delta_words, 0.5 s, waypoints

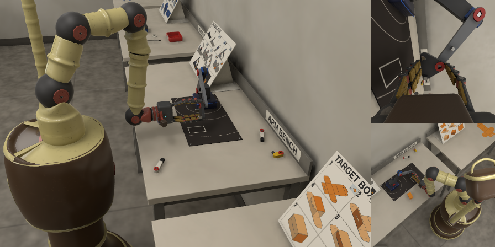R 54 792 1381, 98 0 21, 0 -100 0, 69. Base. Camera 901, 0 53 85, 100 0 0

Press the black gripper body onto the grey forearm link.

R right 11 away 2 close 9 B500500500
